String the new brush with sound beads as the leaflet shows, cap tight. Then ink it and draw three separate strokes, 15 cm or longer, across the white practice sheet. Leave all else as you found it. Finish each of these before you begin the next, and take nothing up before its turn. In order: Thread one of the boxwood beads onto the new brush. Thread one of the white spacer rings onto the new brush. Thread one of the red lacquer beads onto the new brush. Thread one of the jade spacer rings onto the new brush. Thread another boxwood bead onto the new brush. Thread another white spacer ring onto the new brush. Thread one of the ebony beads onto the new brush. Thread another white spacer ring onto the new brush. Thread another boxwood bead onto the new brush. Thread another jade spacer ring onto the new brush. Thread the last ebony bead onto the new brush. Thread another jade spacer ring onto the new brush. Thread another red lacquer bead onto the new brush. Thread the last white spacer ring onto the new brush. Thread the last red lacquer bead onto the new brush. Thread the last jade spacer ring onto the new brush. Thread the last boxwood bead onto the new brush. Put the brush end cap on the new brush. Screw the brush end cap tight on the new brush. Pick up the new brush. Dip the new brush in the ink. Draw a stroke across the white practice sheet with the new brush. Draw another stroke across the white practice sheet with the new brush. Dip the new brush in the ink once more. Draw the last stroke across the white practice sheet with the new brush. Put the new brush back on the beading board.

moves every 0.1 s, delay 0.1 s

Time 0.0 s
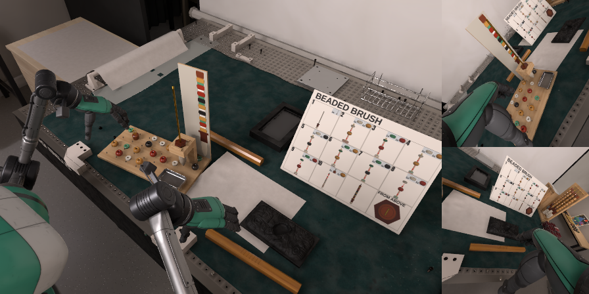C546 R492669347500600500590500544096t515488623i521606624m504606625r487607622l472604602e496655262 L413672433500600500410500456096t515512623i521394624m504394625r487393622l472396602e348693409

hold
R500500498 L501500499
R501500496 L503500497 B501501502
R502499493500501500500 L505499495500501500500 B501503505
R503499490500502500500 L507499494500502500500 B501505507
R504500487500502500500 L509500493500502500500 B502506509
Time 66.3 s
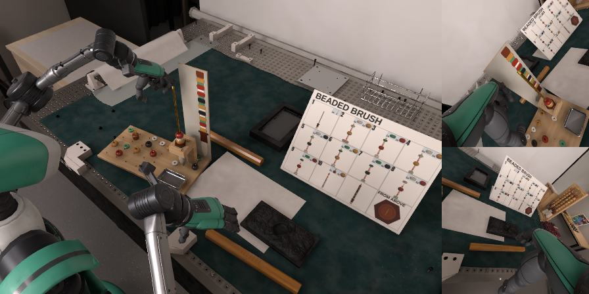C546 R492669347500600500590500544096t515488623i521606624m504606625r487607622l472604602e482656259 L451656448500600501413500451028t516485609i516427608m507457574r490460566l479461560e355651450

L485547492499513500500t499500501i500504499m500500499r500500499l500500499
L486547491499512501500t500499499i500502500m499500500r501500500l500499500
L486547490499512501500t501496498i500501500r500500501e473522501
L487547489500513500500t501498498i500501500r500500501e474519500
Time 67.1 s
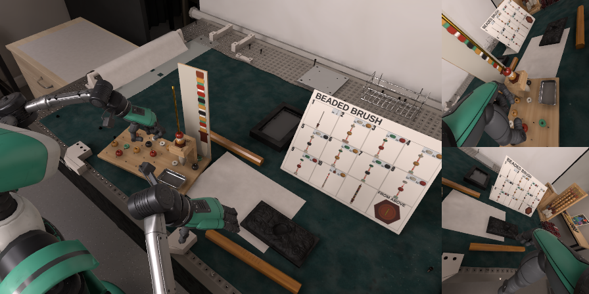C546 R492669347500600500590500544096t515488623i521606624m504606625r487607622l472604602e482656259 L440696440500600500401500485019t517478606i517431608m507457573r490460565l479461559e334670451

L492542495500509500500
L496537498500505500500
L499530499
L500521500
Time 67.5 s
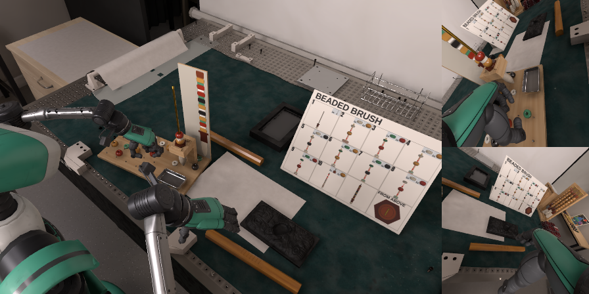C546 R492669347500600500590500544096t515488623i521606624m504606625r487607622l472604602e482657259 L437713439500600500400500496019t517477606i517429607m507457574r490460566l479461560e330676449

L500514500
hold
L500502500
hold
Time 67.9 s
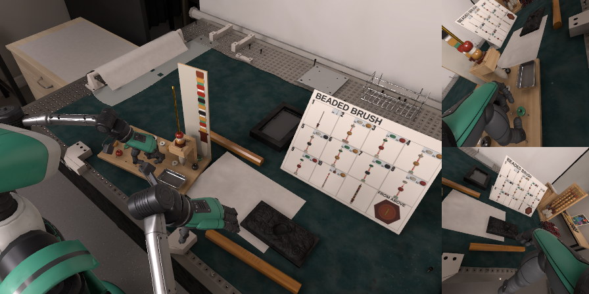C546 R492669347500600500590500544096t515488623i521606624m504606625r487607622l472604602e482656259 L437718439500600500400500496019t517477606i517429607m507457574r490460566l479461560e330677449

hold
L501505499
L502510499
L502512499
L501510500
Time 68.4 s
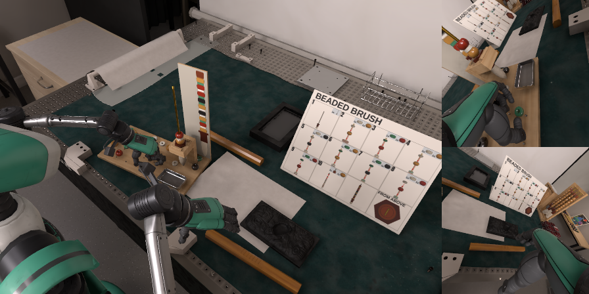C546 R492669347500600500590500544096t515488623i521606624m504606625r487607622l472604602e482657259 L438722439500600500400500496019t517477606i517429607m507457574r490460566l479461560e330679449

L500508499
L499506499
hold
L500501501
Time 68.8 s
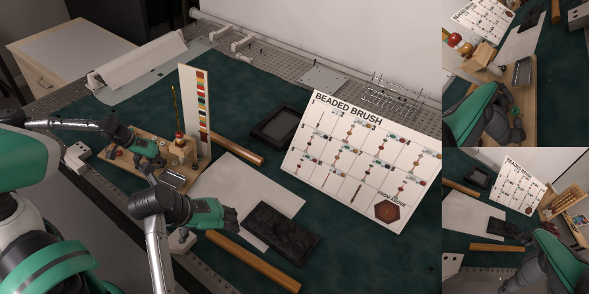C546 R492669347500600500590500544096t515488623i521606624m504606625r487607622l472604602e482657259 L438724438500600500400500496019t517477606i517429607m507457574r490460566l479461560e330680448

hold
L500500500
Li500500501
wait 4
Lt501495500i501505500
hold
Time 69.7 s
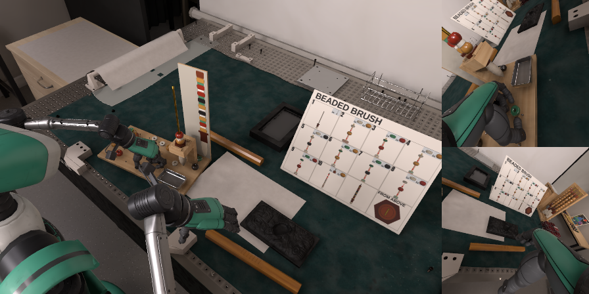C546 R492669347500600500590500544096t515488623i521606624m504606625r487607622l472604602e482657259 L438724438500600500400500496019t517477606i517429608m507457574r490460566l479461560e330680448

Li500505500
Li500505500
Lt500499500i500505500
Lt500498500i501505500
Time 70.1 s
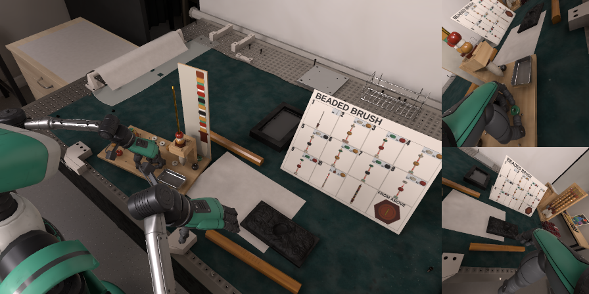C546 R492669347500600500590500544096t515488623i521606624m504606625r487607622l472604602e482657259 L438724438500600500400500496010t518472606i518436607m507457574r490460566l479461560e330680448

Lt500497500i500502500
Lt500499499
Lt500497498i500503498m500500497r500500497l500500497
Ll501500497
Lt500497499i501504498m500500497r500500497
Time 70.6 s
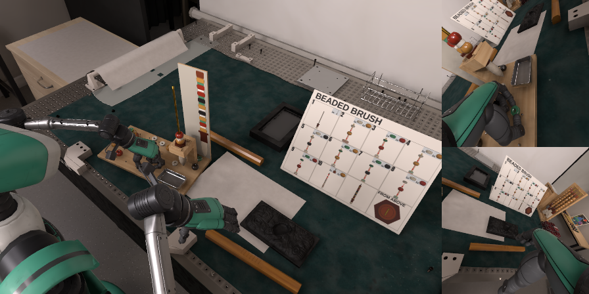C546 R492669347500600500590500544096t515488623i521606624m504606625r487607622l472604602e482657259 L438724438500600500400500496008t518470606i518438607m507457571r490460564l479461557e330680448

Lm500500497r500500497l501499498
Lm500500497l500500498
Lm500500497r500500497l500500498
Lm500500497l500500498
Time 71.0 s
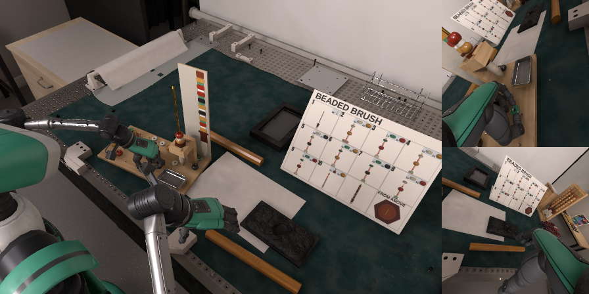C546 R492669347500600500590500544096t515488623i521606624m504606625r487607622l472604602e482657259 L438724438500600500400500496007t518470606i518438608m507457568r490460560l479461555e330680448

hold
Lm500499498r500499498l500499498
hold
hold
L500497500r499498499l500499499
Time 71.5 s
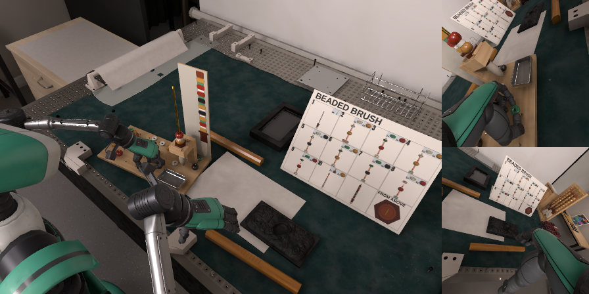C546 R492669347500600500590500544096t515488623i521606624m504606625r487607622l472604602e482657259 L438724438500600500400500496008t518470606i518438608m507456565r491459558l479459552e330680448

L500493500
L500490500
L499491499
L499494499
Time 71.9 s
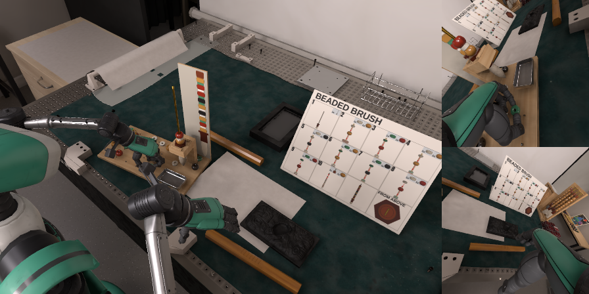C546 R492669347500600500590500544096t515488623i521606624m504606625r487607622l472604602e482657259 L438721438500600500400500496008t518470606i518438608m507456565r490458557l478459552e330679448

hold
hold
hold
L500496500
L500491500
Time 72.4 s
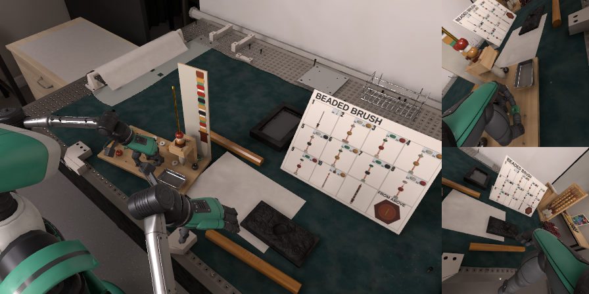C546 R492669347500600500590500544096t515488623i521606624m504606625r487607622l472604602e482657259 L438720438500600500400500496008t518470606i518438608m507456565r490458557l478459552e330678449

L501483500e501491502
L501475500
L501465500500498500500
L502458501500495500500
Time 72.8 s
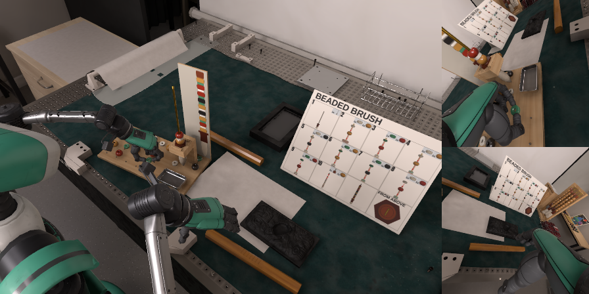C546 R492669347500600500590500544096t515488623i521606624m504606625r487607622l472604602e482656259 L438708438500600500400500494008t518470606i518438608m507456565r490458557l478459552e331674449

L505451503500491500500
L507449504499489500500
L508450504500488500500
L508452504500488500500e520477504
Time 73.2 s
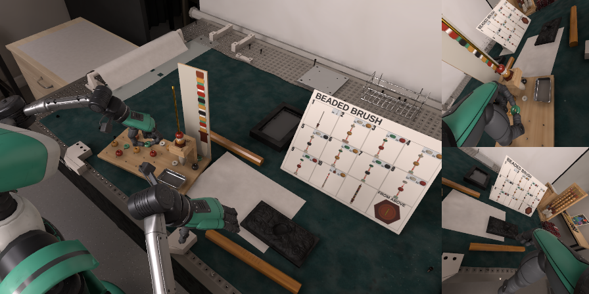C546 R492669347500600500590500544096t515488623i521606624m504606625r487607622l472604602e482656259 L441690440500600500402500480008t518470606i518438608m507456565r490458557l478459552e337668451

L507453502500489500500
L507453501500489501500
L507450502500488500500
L507449504500488500500
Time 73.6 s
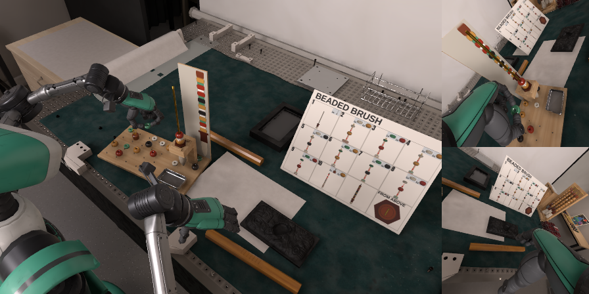C546 R492669347500600500590500544096t515488623i521606624m504606625r487607622l472604602e482657259 L444670441500600499407500464008t518470606i518438608m507456565r490458557l478459552e346658452

L506450504501489500500
L507450503501489500500e522469493
L507450504500488500500
L508450504500488500500
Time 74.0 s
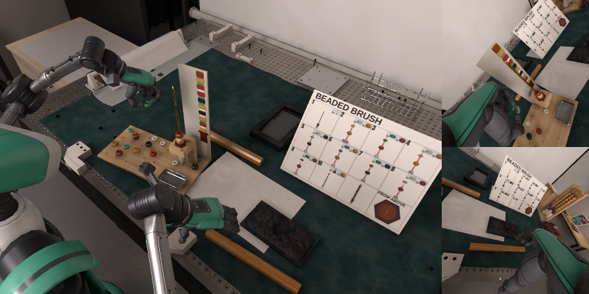C546 R492669347500600500590500544096t515488623i521606624m504606625r487607622l472604602e482656259 L447646443500600499415500447008t518470606i518438608m507456565r490458557l478459552e355646449

L513453502500488500500
L520458500501489500500
L530475496501491500500
L537492493501493500500
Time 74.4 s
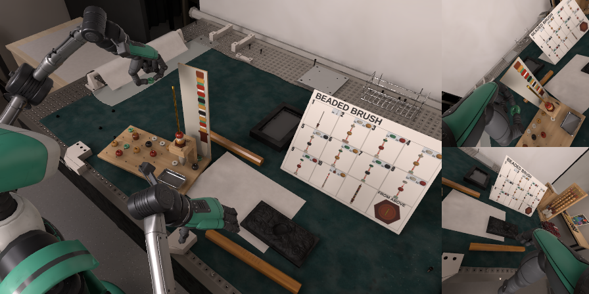C546 R492669347500600500590500544096t515488623i521606624m504606625r487607622l472604602e482656259 L455633442500600499423500437008t518469606i518438608m507456565r490458557l478459552e368634441

L534502493
L525505495
L515504497
L509503498e504497496
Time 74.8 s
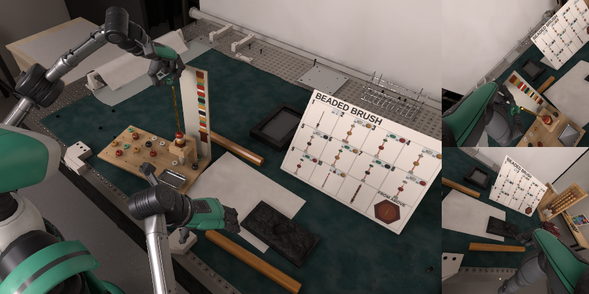C546 R492669347500600500590500544096t515488623i521606624m504606625r487607622l472604602e482656259 L466634440500600500425500434008t518469606i518438608m507456565r490458557l478459552e377633436

L504501499
hold
hold
hold
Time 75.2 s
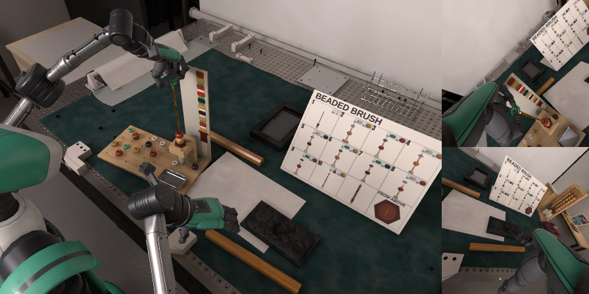C546 R492669347500600500590500544096t515488623i521606624m504606625r487607622l472604602e482657259 L467634440500600500425500434008t518469606i518438608m507456565r490458557l478459552e377632435

L499501499
L500503499
L500504500
L499503500
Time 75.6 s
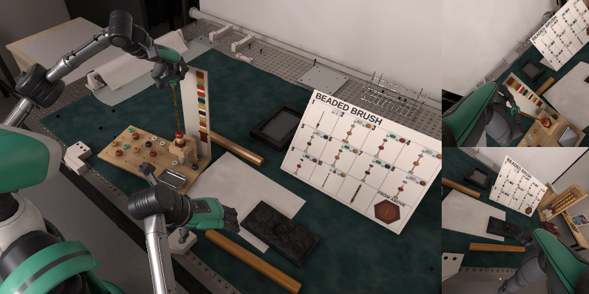C546 R492669347500600500590500544096t515488623i521606624m504606625r487607622l472604602e482657259 L467635440500600500425500434008t518469606i518438608m507456565r490458557l478459552e377632436

L499503500
L500503500
L500503500
L500503500
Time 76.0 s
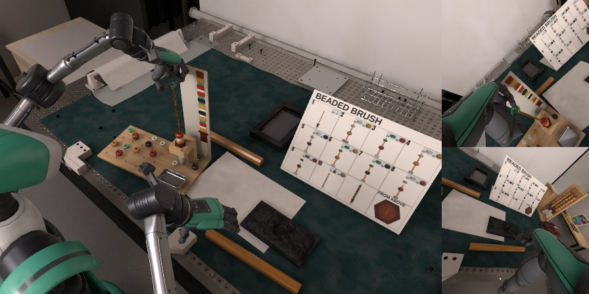C546 R492669347500600500590500544096t515488623i521606624m504606625r487607622l472604602e482657259 L467637440500600500425500434008t518469606i518438608m507456565r490458557l478459552e377633437

L499504500
L499504500
L499504499
L500504499
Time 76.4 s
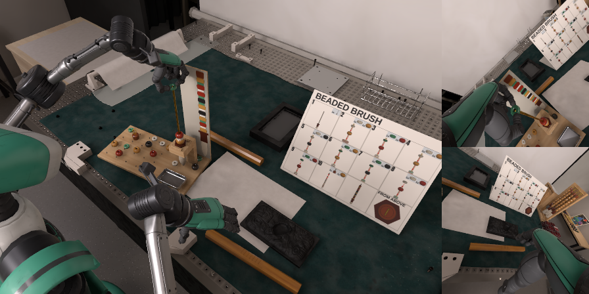C546 R492669347500600500590500544096t515488623i521606624m504606625r487607622l472604602e482657259 L467638440500600500425500434008t518469606i518438608m507456565r490458557l478459552e376634437

L500503499
hold
hold
hold
Lt500499501i500504501
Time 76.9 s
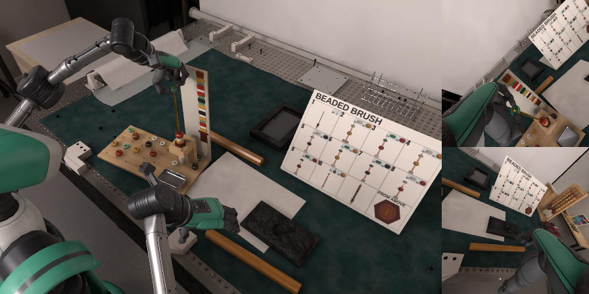C546 R492669347500600500590500544096t515488623i521606624m504606625r487607622l472604602e482657259 L467639439500600500425500434008t518469606i518438608m507456565r490458557l478459552e376635438

Lt501505508i498495510m500500501r500500501
Lt499519516i497476517m500501504r500500502l501500501
Lt499531516i497463514m500500506r500500504l500501501
Lt500534508i500468505m500500506r500500504l501502505
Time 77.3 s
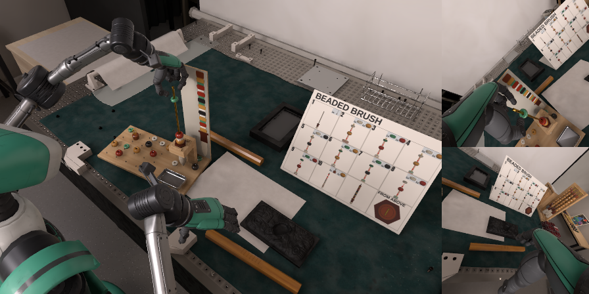C546 R492669347500600500590500544096t515488623i521606624m504606625r487607622l472604602e482657259 L467639439500600500425500434038t517488622i515413626m507456569r490458559l479459553e376635438

Lt499522501m500500506r500502506l500501503
Lt498511499i501493498l500501502
Lt498505499i500496499r500501503l500500502
Lr500500502
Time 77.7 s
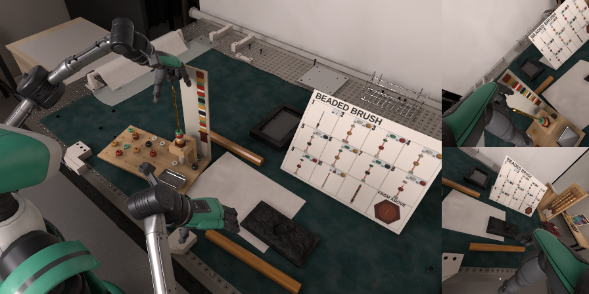C546 R492669347500600500590500544096t515488623i521606624m504606625r487607622l472604602e482657259 L467639439500600500425500434070t516511623i516396624m507456575r490460565l478461556e376635438

Lr500500501
L497499501t499494501i499506501l500500502
L493499504t500489501i500512501
L487498509t500488501i500516501
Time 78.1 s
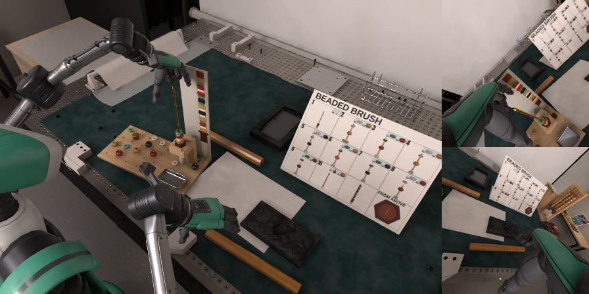C546 R492669347500600500590500544096t515488623i521606624m504606625r487607622l472604602e482657259 L466639440500600500425500434062t515506624i515402625m507456575r490460566l478461559e375635438

L480497513t500488500i500513500
L476504517500502500500t500488500i500513500
L476516522500506500500t500488500i500513500
L481530522499509500500t500488500i500512500
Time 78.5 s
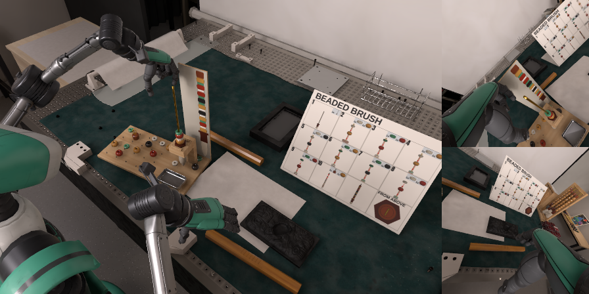C546 R492669347500600500590500544096t515488623i521606624m504606625r487607622l472604602e482657259 L456643448500600500421501438035t515489625i515422625m507456575r490460566l478461559e367639444

L489539519499510500500t500489500i500505500
L495546515500510501500t500501500e479526511
L497549514500509501500t500498500i500505500m500500498r500500499l501500499e479526509
L496549513500509500500t500499500i500502500m499500500r500501500l501500500e479526508
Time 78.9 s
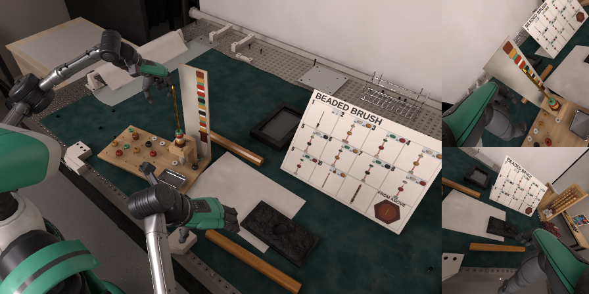C546 R492669347500600500590500544096t515488623i521606624m504606625r487607622l472604602e482656259 L453662455500600500414500450027t515484625i515428625m507456574r490460566l479461559e358650449

L495550514500510500500t500495500r500500501
L496547514500510499500i500503500m500500501r501500500
L496549512500510500500t500493499i500507499m500500497r500500497l500500498
L496551508500510500500t500499500i500499500m501500500r500500499l500500501
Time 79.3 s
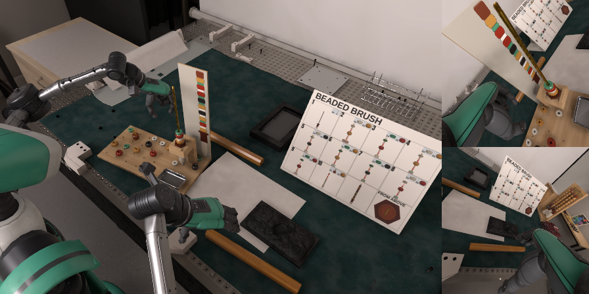C546 R492669347500600500590500544096t515488623i521606624m504606625r487607622l472604602e482657259 L452683460500600500407500463018t515478624i515432625m506457573r490460565l479461558e350662451

L496549505500510500500m500500501r500500501
L498547503500509500500e488518499
L501545501500509500500r500500501e492516498
L502540500500507499500e495515498
